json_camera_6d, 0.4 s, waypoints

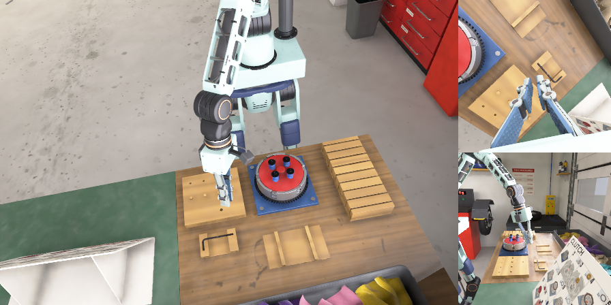R -8 123 885, 10 80 59, -34 58 -74, 11. Base. Camera 903, -13 -62 -77
{"arm": {"position": [-0.008, 0.123, 0.885], "rotation": [0.936, 0.126, -0.330, -0.339, 0.580, -0.741], "gripper": 0.011}, "base": [0.000, 0.000, 0.000]}

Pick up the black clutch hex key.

{"arm": {"position": [-0.047, 0.162, 0.886], "rotation": [0.988, -0.138, -0.073, 0.011, 0.524, -0.851], "gripper": 0.011}, "base": [0.000, 0.000, 0.000]}
